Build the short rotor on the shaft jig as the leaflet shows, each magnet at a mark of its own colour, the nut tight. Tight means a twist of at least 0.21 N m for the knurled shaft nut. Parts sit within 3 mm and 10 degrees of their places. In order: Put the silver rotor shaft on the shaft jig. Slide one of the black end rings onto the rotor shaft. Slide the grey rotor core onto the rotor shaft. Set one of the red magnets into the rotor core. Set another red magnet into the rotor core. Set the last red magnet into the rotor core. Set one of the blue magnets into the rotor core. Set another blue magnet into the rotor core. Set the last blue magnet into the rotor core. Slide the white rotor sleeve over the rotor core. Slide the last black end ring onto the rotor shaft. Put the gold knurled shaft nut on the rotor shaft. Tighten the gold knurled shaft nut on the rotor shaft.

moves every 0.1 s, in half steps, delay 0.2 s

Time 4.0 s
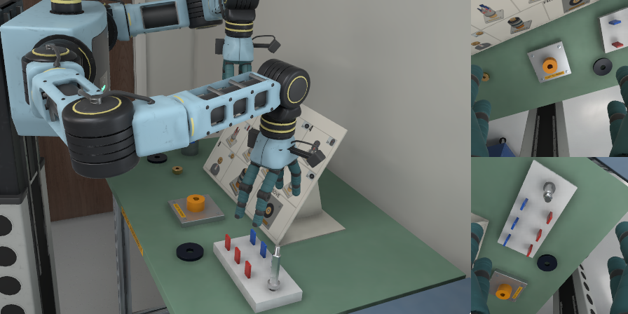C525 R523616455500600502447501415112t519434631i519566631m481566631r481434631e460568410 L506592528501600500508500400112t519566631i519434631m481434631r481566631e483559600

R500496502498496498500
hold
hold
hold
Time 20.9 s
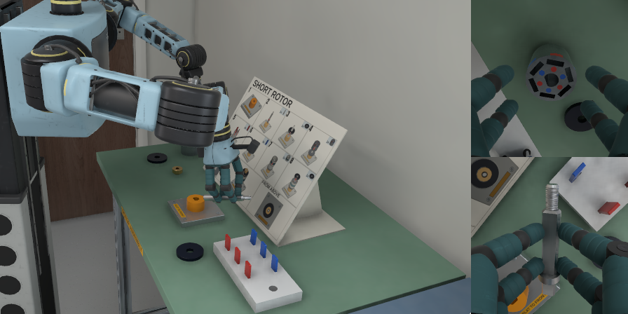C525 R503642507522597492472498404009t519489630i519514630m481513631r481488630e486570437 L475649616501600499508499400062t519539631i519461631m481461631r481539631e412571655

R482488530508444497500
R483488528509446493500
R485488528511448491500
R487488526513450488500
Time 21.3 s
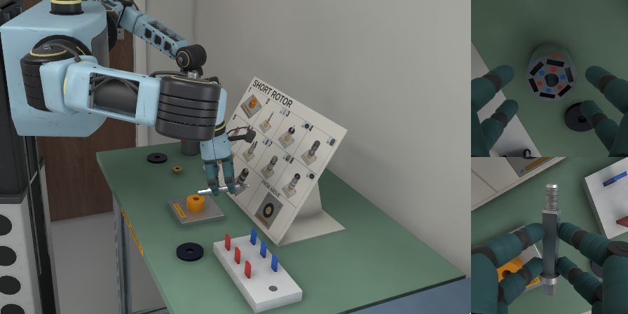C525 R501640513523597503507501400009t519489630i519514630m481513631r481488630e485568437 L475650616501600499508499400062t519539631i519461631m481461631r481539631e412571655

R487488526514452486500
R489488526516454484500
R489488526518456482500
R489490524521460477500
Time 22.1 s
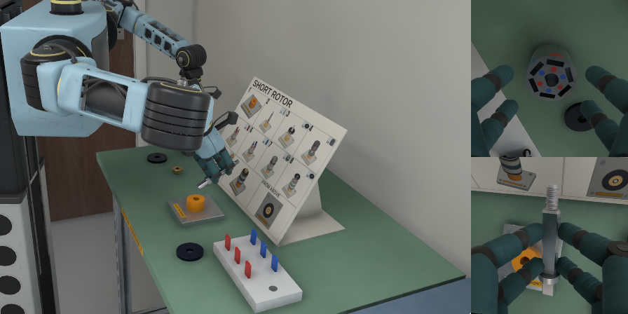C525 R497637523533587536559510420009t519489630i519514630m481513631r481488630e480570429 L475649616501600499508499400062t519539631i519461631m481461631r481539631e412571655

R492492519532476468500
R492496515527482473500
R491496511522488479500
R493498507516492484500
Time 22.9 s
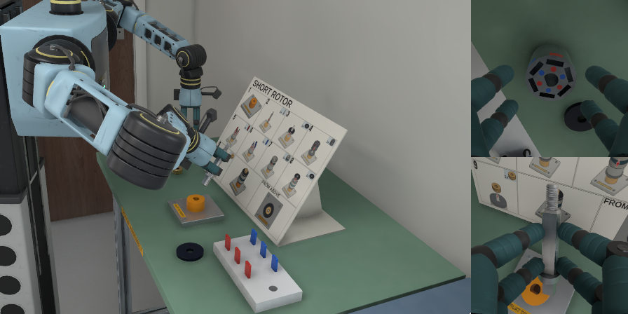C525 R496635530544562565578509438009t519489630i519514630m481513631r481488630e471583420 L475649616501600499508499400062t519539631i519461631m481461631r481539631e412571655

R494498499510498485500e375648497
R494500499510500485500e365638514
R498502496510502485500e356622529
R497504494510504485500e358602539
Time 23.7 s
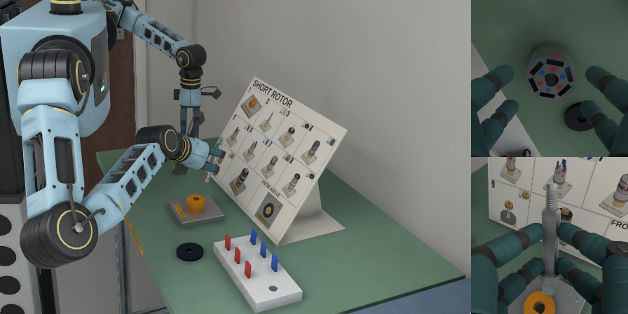C525 R494634532550545573581504442009t519489630i519514630m481513631r481488630e431622425 L475649616501600499508499400062t519539631i519461631m481461631r481539631e413571655

R471506493524520465500e303518590
R468510488522526467500e326488579
R468510484521526473500e363472563
R472510483519526478500
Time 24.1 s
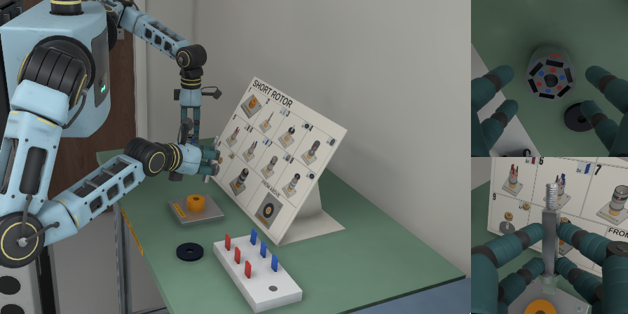C525 R491634532561527574577498437009t519489630i519514630m481513631r481488630e401626438 L475649616501600499508499400062t519539631i519461631m481461631r481539631e413571655

R474510483518524482500
R474514485518522482500
R476520487516518484500
R481528490512512486500e497494492
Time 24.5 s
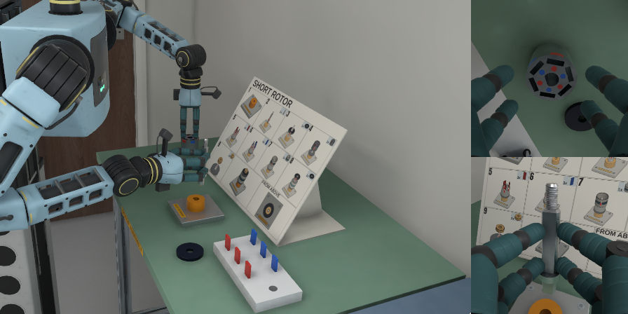C525 R486636529574510566567497426008t519489630i519514630m481512631r481488630e386621444 L475649616501600499508499400062t519539631i519461631m481461631r481539631e413571655

R489530493509508493500e512502486
R495530495e520508485
R500524496e515506490
R500514498500500500500e509504495
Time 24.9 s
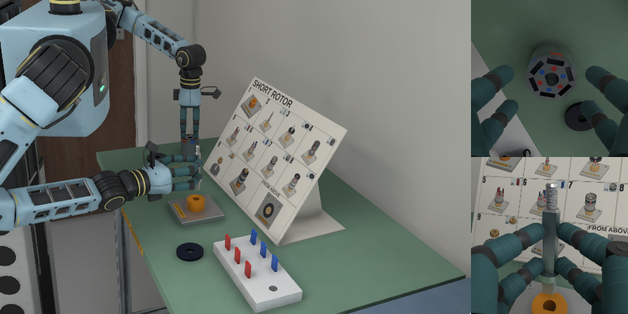C525 R484640528579500561561498421008t519489630i519514630m481512631r481488630e387620442 L475649616502600499508499400062t519539631i519461631m481461631r481539631e413571655

Re504502498
hold
hold
hold
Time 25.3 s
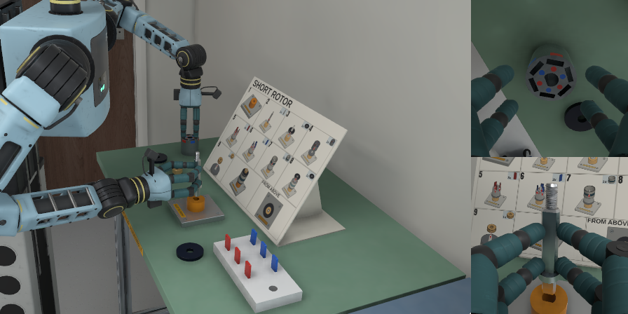C525 R484643528580500560560498420008t519489630i519513630m481512631r481488630e388621442 L475649616501600499508499400062t519539631i519461631m481461631r481539631e413571655

R498504496500496500500
R497508494502494498500
R497508494
R500506496
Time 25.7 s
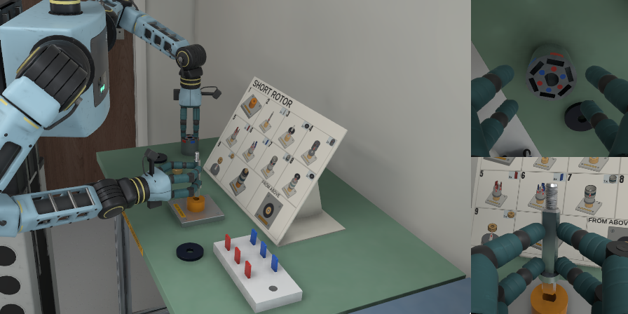C525 R484643527579499562562498421008t519489630i519513630m481512631r481488630e390621440 L475649616502600499508499400062t519539631i519461631m481461631r481539631e413571655

R500504498500498500500
R498506500
R498508500e511502493
R498510498e511502493
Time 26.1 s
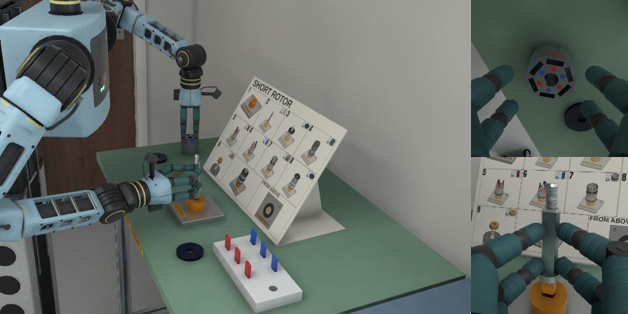C525 R484644527578499563563498422008t519489630i519513630m481512631r481488630e392621438 L475649616501600499508499400062t519539631i519461631m481461631r481539631e413571655

Re509502495
hold
hold
hold
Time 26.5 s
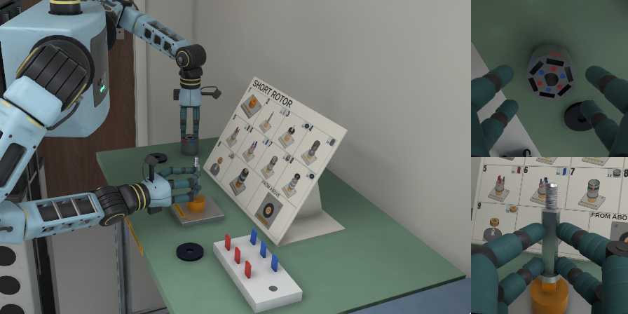C525 R483646527577499563563498423008t519489630i519513630m481512631r481488630e393622437 L475649616501600499508499400062t519539631i519461631m481461631r481539631e413571655

R500510498e511502495
R500522498e523506489
R502528498e525508491
R502526498e519508494
R500516498t500520490i500468479r500532479e510504499
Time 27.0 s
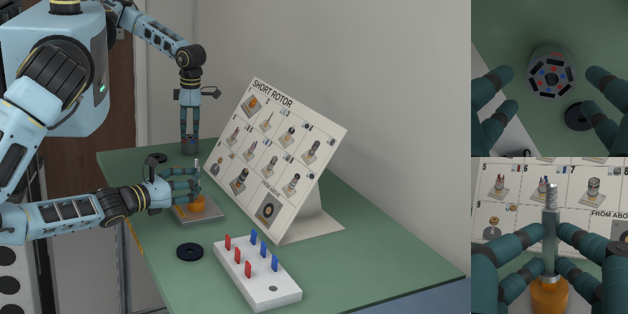C525 R483648527578499563563498422008t519489630i519513630m481512631r481488630e396622436 L475649616502600499508499400062t519539631i519461631m481461631r481539631e413571655

Re506502499
hold
hold
hold
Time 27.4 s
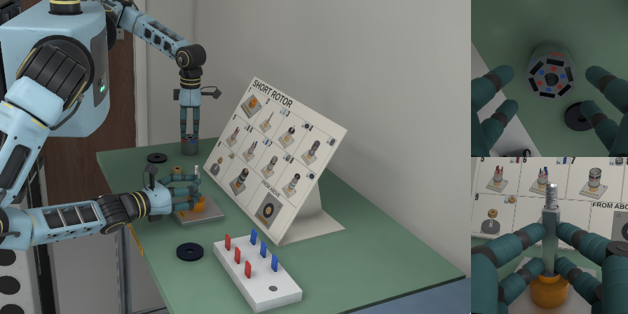C525 R483651527578499563563498422008t519489630i519513630m481512630r481488630e397623436 L475649616502600499508499400062t519539631i519461631m481461631r481539631e413571655

hold
hold
R502500498
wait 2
Rt500515493i500475486m500475486r500526485
Rt500505498i500491496m500491496r500509496
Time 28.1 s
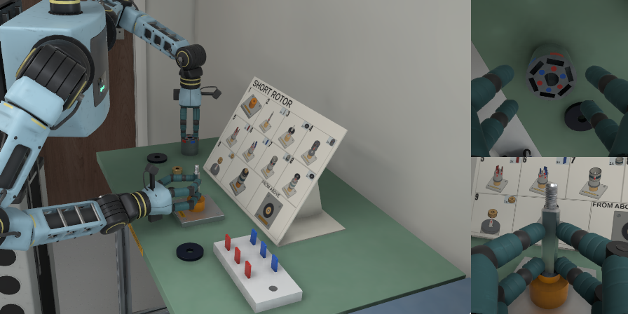C525 R484651527577499563563498423008t519489630i519513630m481512630r481488630e397623436 L475649616502600499508499400062t519539631i519461631m481461631r481539631e413571655

Rt500499500i500501500m500501500r500499500
Rt500497500i500503500m500503500r500497500
Rt500496500i500505500m500505500r500496500
Rt500483500i500517500m500517500r500484500
Rt500483500i500515500r500482499
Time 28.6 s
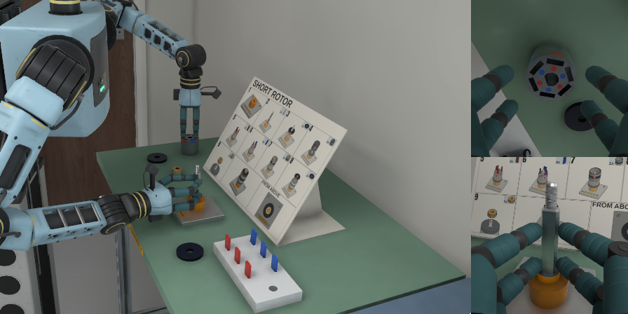C525 R484651527577499563563498423014t519485630i519516630m481515631r481484631e397623436 L475649616502600499508499400062t519539631i519461631m481461631r481539631e413571655

Rt500488500i500510500m500512500r500487500
Ri500504500m500505500r500495500
hold
hold
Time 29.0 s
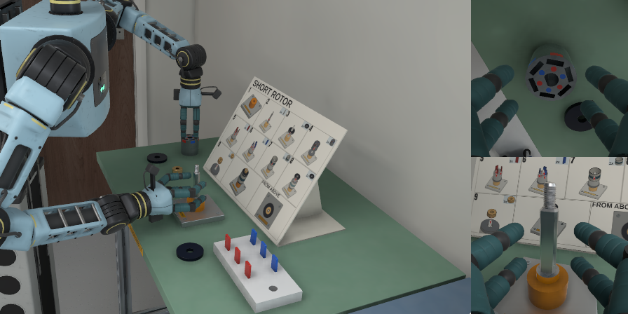C525 R484651527577499563563498423044t519470631i519530631m481530631r481469631e397623436 L475649616501600499508499400062t519539631i519461631m481461631r481539631e413571655

Rr500501500
R496500497
R482494486
R468488472
R466488456497496504500
R479490446491492509500
R503494443486486516500
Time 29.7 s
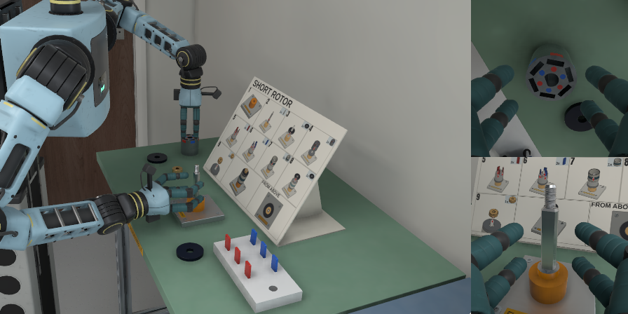C525 R481650524577499563563498423044t519470631i519530631m481530631r481470631e395619431 L475650616501600499508499400062t519539631i519461631m481461631r481539631e413571655

R524496445480480521500
R536498445479476523500
R542498445477474523500
R540496447474474521500
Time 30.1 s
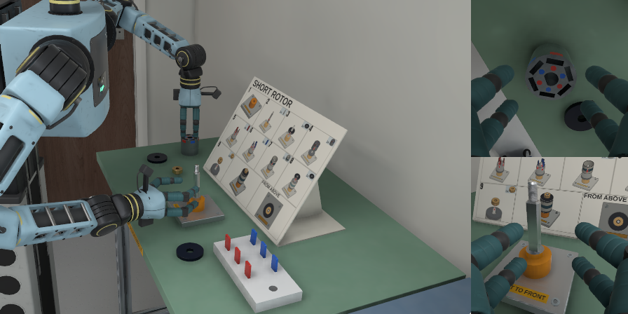C525 R481649515570513570571497429044t519470631i519530631m481530631r481470631e399611420 L475649616502600499508499400062t519539631i519461631m481461631r481539631e413571655

R537490453472474519500
R531486460468474520500
R528484464466474518500
R525480471464474516500
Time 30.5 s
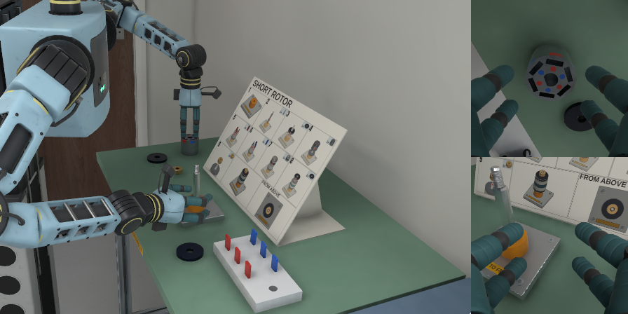C525 R488649506555533577581497442044t519470631i519530631m481530631r481470631e414600408 L475649616501600499508499400062t519539631i519461631m481461631r481539631e413571655

R523478475464474516500
R520476479462474519500
R517474478460476521500
R511476476457484529500
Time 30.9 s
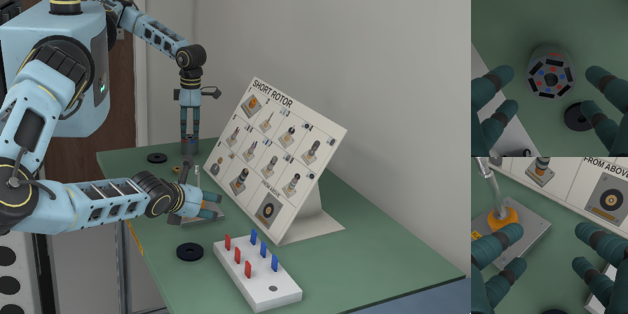C525 R492646501539554575590496457044t519470631i519530631m481530631r481470631e428589403 L475649616501600500508499400062t519539631i519461631m481461631r481539631e413571655

R505478475456494538500
R497484476459508541500
R493490477463518541500
R491498479466526536500
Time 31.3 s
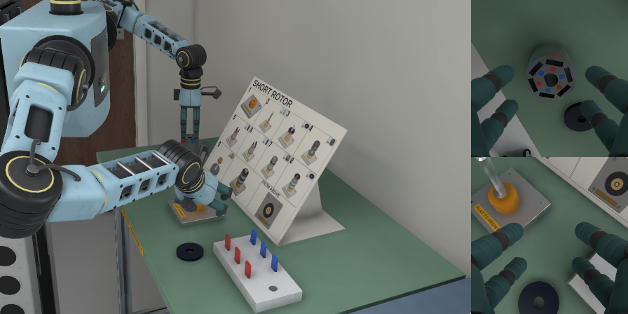C525 R493643497521577561594503465044t519470631i519530631m481530631r481470631e435594405 L475649616501600499508499400062t519539631i519461631m481461631r481539631e413571655

R490502481468532534500
R488504483469538530500
R484506484471540526500
R482506486471542524500
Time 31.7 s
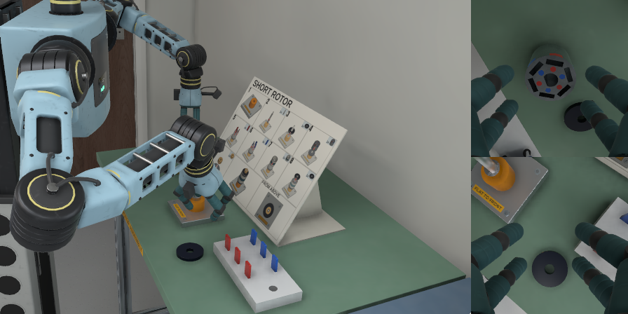C525 R492643492510591541585514449044t519470631i519530631m481530631r481470631e442601410 L475649616501600499508499400062t519539631i519461631m481461631r481539631e413571655

R482508486472544519500
R482508486472546517500
R482508484471548514500
R482508484473546511500
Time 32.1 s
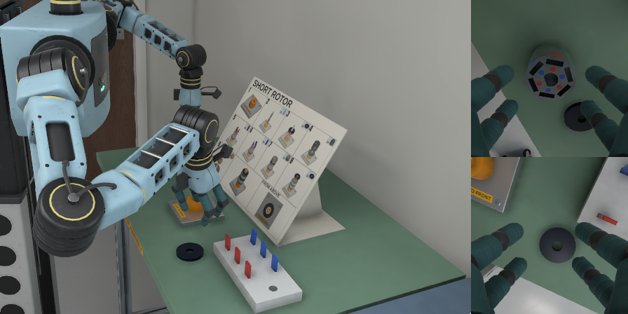C525 R489644489505597523567514427044t519470631i519530631m481530631r481470631e447605414 L475649616501600499508499400062t519539631i519461631m481461631r481539631e413571655

R482508484473544509500e526506517
R486506486479536507500e527492509
R489504489482528504500e527484503
R493502493490516501500e518488500
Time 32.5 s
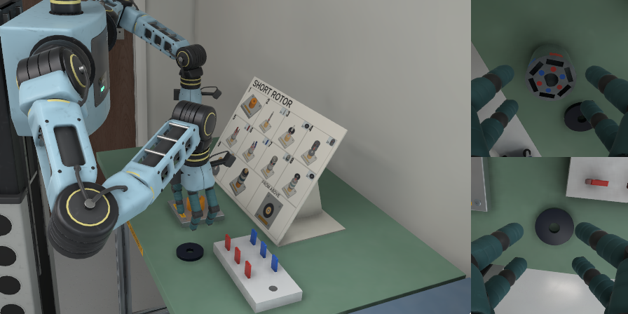C525 R486645486502600506543505410044t519470631i519530631m481530631r481470631e451607418 L475649616501600499508499400062t519539631i519461631m481461631r481539631e413571655

R496500497496508500500
R498500498
hold
hold
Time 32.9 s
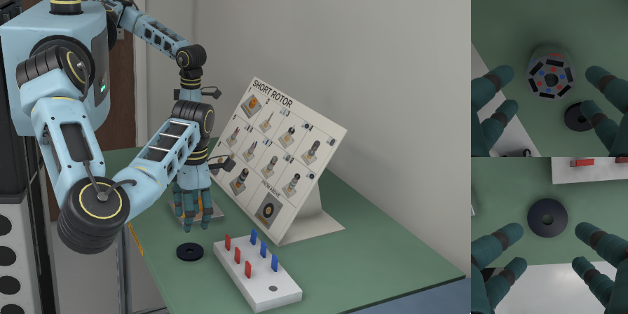C525 R485646485501600500534499406044t519470631i519530631m481530631r481470631e453605417 L475649616501600499508499400062t519539631i519461631m481461631r481539631e412571655

hold
hold
R496500500
hold
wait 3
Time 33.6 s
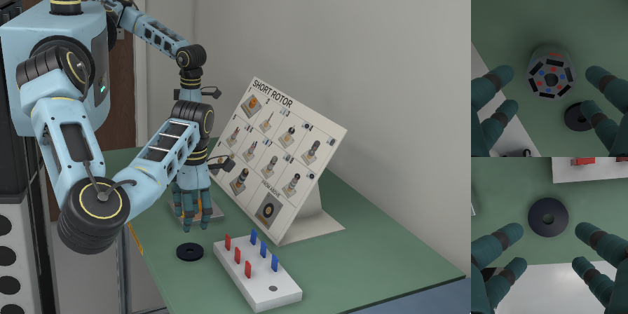C525 R485646485501600500534500406044t519470631i519530631m481530631r481470631e453605417 L475649616501600499508499400062t519539631i519461631m481461631r481539631e412571655

Rt500495502i500505502m500505502r500495502
Rt500483503i500517503m500517503r500483503
Rt500475502i500526502m500529501r500474502
Rt500471499i500530499m500531498r500472499
Rt500479497i500523497r500477497
hold
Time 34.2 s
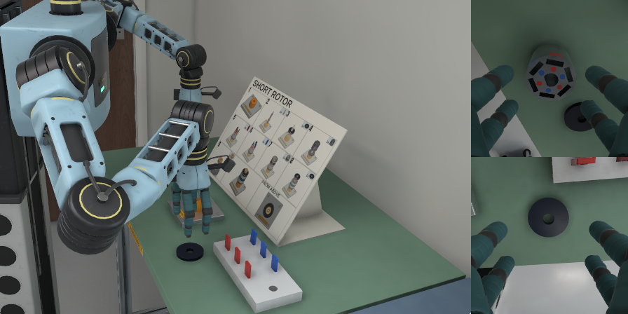C525 R485646485501600500534500406090t519446633i519552634m481554633r481448634e453605417 L475649616501600499508499400062t519539631i519461631m481461631r481539631e412571655

Rt500496499i500506499m500505499
hold
R498502498t500506500i500494500m500494500r500506500
R500518498t500512500i500488500m500488500r500512500
R500538500t500512500m500488500r500512500
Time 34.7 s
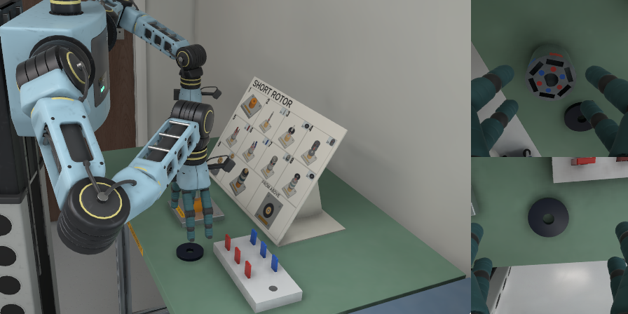C525 R485646485501600500534500406112t519434631i519566631m481566631r481434631e453605417 L475649616501600499508499400062t519539631i519461631m481461631r481539631e412571655

R500558500t500511500i500489500m500489500r500511500
R498568498t500511500i500489500m500489500r500511500
R498566498t500511495i500489498m500489497r500512496
R498552498t500511489i500489493m500489492r500511491
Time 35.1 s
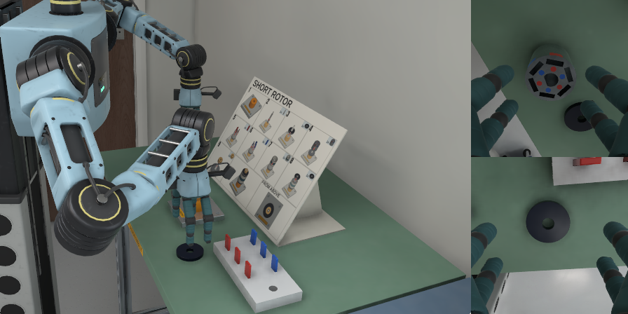C525 R485653485501600500534500406088t519449631i519553631m481552631r481448631e451607418 L475649616501600499508499400062t519539631i519461631m481461631r481539631e412571655

R498530500t500507491i500488487m500488487r500510489
R498514500t500505492i500494491m500494491
Rt500504495i500495492m500495493r500505493
R498500498t500504498i500496500m500496500r500505499
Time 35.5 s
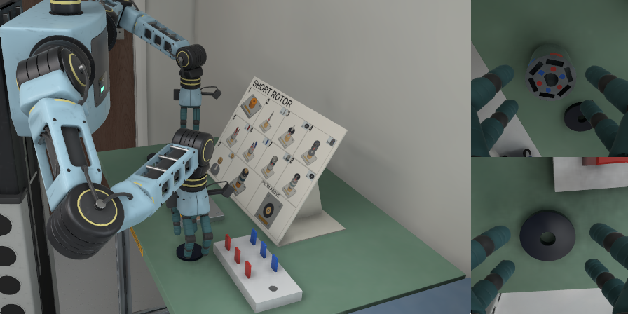C525 R485662485501600500534500406061t519462622i519538624m481538623r481461623e449608418 L475649616501600499508499400062t519539631i519461631m481461631r481539631e412571655

Rt500501498i500498497m500499497r500501497
R498502498t500503499i500495499m500495499r500505499
R498516500t500500499i500500499m500500499r500500499
R496530502t500499500i500501499m500501499r500499499
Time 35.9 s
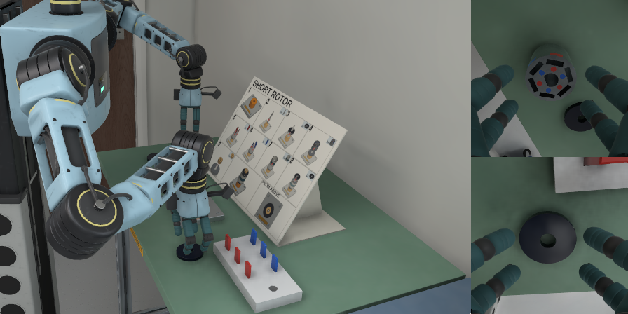C525 R485662485501600500534500406053t519465618i519534620m481534619r481466619e449608418 L475649616501600499508499400062t519539631i519461631m481461631r481539631e412571655

R496534502
R498530500t500506495i500495494m500495494r500505494
R498522498
R498516498t500504496i500497496m500496497r500503497
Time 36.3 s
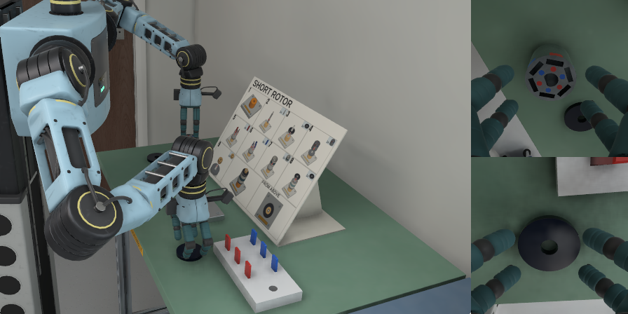C525 R485667486501600500534500406053t519465618i519534618m481534618r481466618e449610419 L475649616501600499508499400062t519539631i519461631m481461631r481539631e412571655

Rt500502500i500497499m500496499r500504499
Rt500500499i500500499m500499500r500501500
Rt500502499i500496499m500497499r500504499
Rt500504498i500495498m500495498r500505498
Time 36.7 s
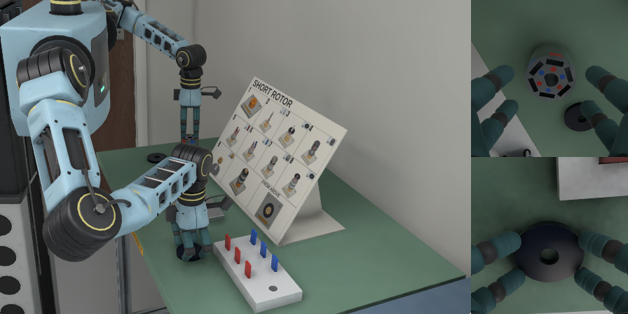C525 R485669486501600500534500406042t519471613i519529614m481529614r481471613e448610419 L475649616501600499508499400062t519539631i519461631m481461631r481539631e412571655

Rt500503499
Rt500503499i500495498m500495498r500505498
Rt500503499i500495498m500495498r500505498
Rt500503498i500494497r500506497
Rt500504498i500493497m500494497r500507497
R500498500r500507496
R500492500t500505498m500493497
R498478500i500492496
R498464500
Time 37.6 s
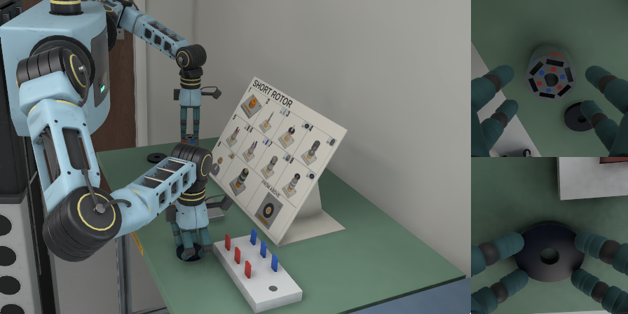C525 R485669486501600500534500406037t519473612i519527612m481526612r481473612e448610419 L475649616501600499508499400062t519539631i519461631m481461631r481539631e413571655

R498458500
R498458500
R498470498
hold
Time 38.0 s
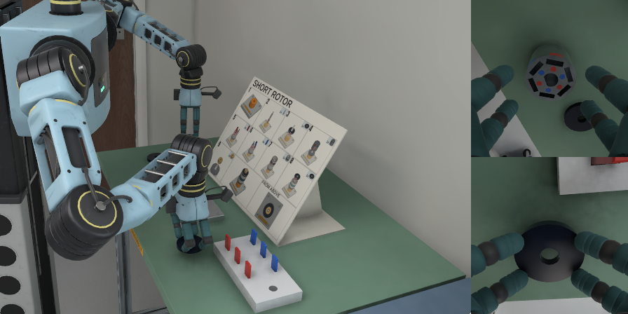C525 R485663486502600500534500406037t519473612i519527612m481526612r481473612e449609418 L475649616501600499508499400062t519539631i519461631m481461631r481539631e412571655

hold
hold
hold
R499480506
R500460516
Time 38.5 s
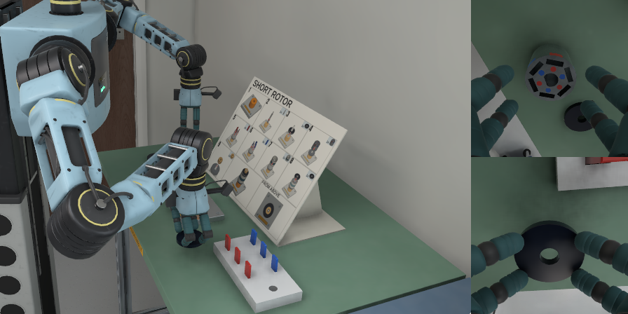C525 R485661486501600500534500406037t519473612i519527612m481526612r481473612e450608418 L475649616501600499508499400062t519539631i519461631m481461631r481539631e412571655

R501436542
R500424566e567514554
R500416587e593500569
R499414595e608476578
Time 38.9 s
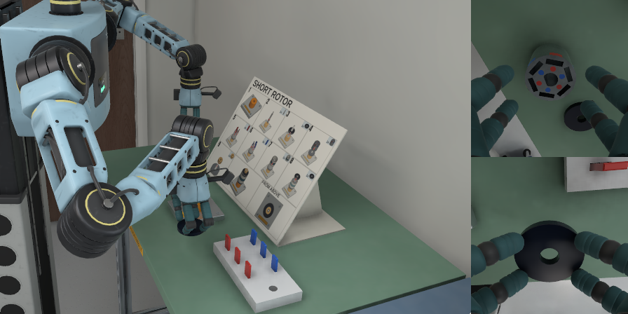C525 R485651492502600500534500406037t519474612i519526612m481526612r481474612e456610423 L475649616501600500508499400062t519539631i519461631m481461631r481539631e413571655

R497416595498500498500e611458581
R495420595e607442584
R498432597e597434587
R500448601e585426588
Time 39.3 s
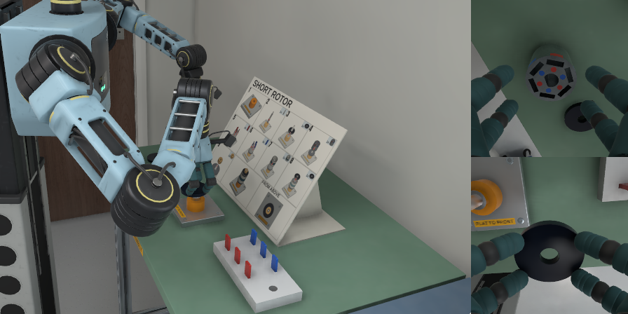C525 R485637509503600499534498406037t519474612i519526612m481526612r481474612e474604437 L475650616501600500508499400062t519539631i519461631m481461631r481539631e413571655

R501476591e562440579
R499502573e541454559
R497518545e520474534
R497522523e510484513
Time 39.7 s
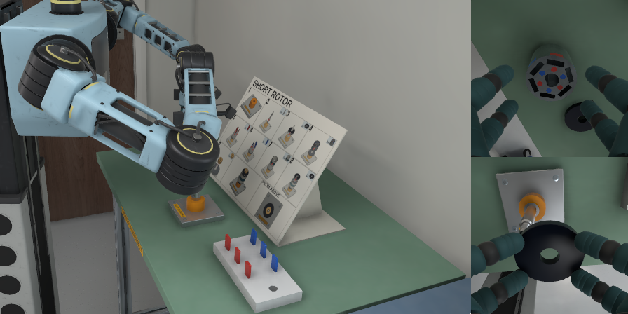C525 R485631525503600498534497406037t519474612i519526612m481526612r481474612e487594451 L475650616501600499508499400062t519539631i519461631m481461631r481539631e413571655

R497516506e502494500
Re500498498
hold
hold
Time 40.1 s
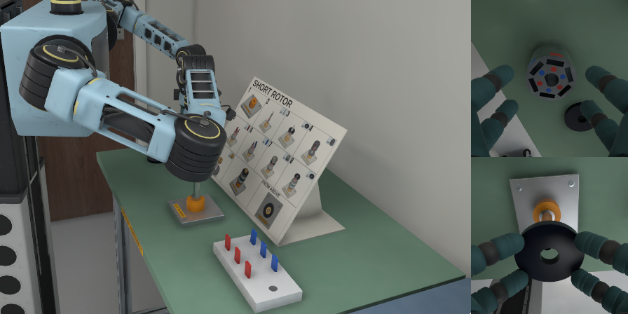C525 R485635528502600499534498406037t519474612i519526612m481526612r481474612e488592453 L475649616501600499508499400062t519539631i519461631m481461631r481539631e412571655

hold
R498510498
R498520500
R498528500
R498528500
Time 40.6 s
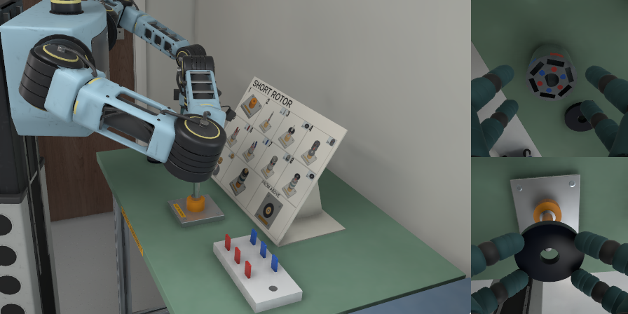C525 R485636528502600499534499406037t519474612i519526612m481526612r481474612e487592453 L475650616501600499508499400062t519539631i519461631m481461631r481539631e412571655

R498526500
R498522500
R498520500
R498524498
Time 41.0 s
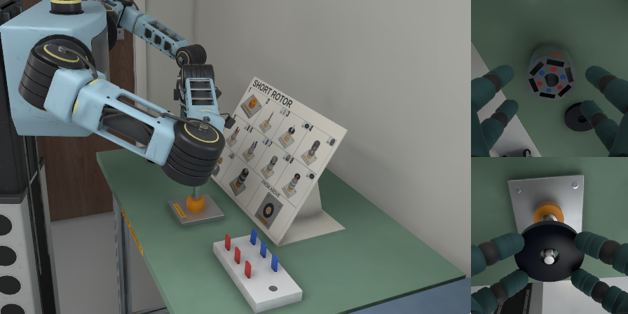C525 R485641528502600499534498406037t519474612i519526612m481526612r481474612e487594453 L475649616501600499508499400062t519539631i519461631m481461631r481539631e412571655

R498536498
R498548500
R498554500
R498554498
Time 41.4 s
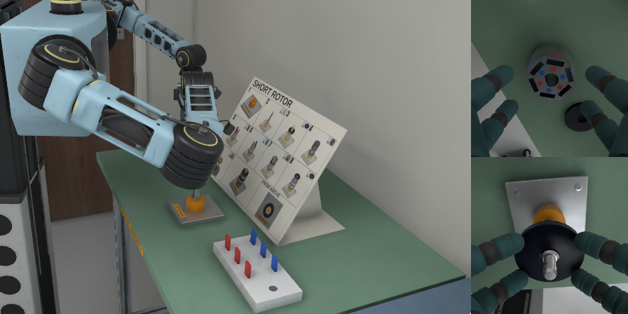C525 R485646529502600499534499406037t519474612i519526612m481526612r481474612e486596453 L475649616501600499508499400062t519539631i519461631m481461631r481539631e412571655

R498544496
R498532498t500503498i500494497m500495498r500505498
R498518498t500501499i500498499m500498499r500502499
Rt500499501i500501501m500501501r500499501
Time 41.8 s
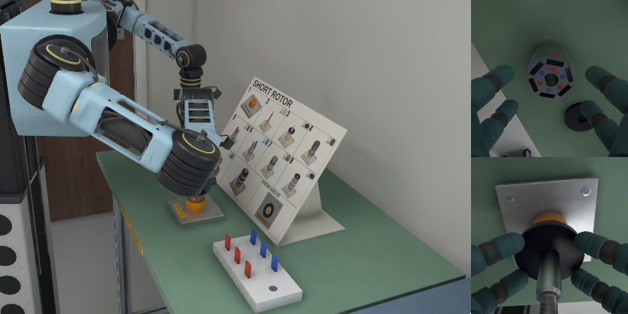C525 R485655529502600499534498406037t519474612i519526612m481526612r481474612e484599452 L475649616501600499508499400062t519539631i519461631m481461631r481539631e412571655

Rt500497503i500504504m500504504r500496503
Rt500493506i500508507m500508507r500493506
Rt500491507i500510507m500510507r500490507
Rt500492506r500492506
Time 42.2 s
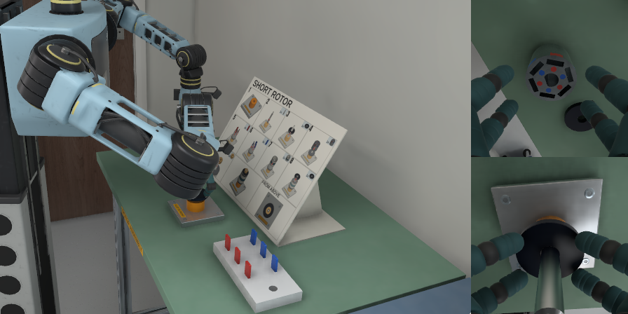C525 R485656529502600499534499406041t519472613i519529614m481528614r481472613e484600452 L475649616501600499508499400062t519539631i519461631m481461631r481539631e412571655

hold
hold
Rt500499500r500499500
Ri500501500m500501500r500499500
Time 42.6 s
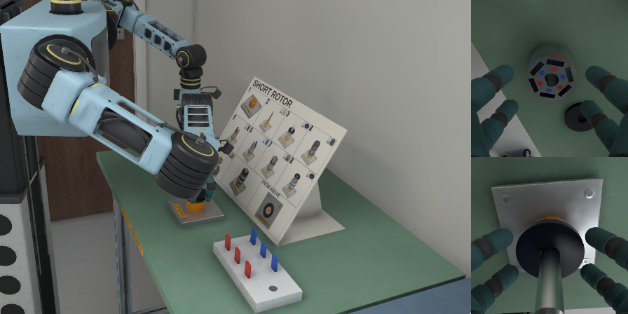C525 R485656529502600499534499406059t519462620i519538620m481538620r481462620e484600452 L475649616501600499508499400062t519539631i519461631m481461631r481539631e413571655

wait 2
Rt500498501i500502501m500502501r500498501
Rt500492506i500508506m500509506r500492506
Rt500482510i500518510m500519510r500482510
Rt500478510i500524510m500524510r500476510
Rt500482506i500521506m500520506r500479506
Rm500512502
Rt500495500
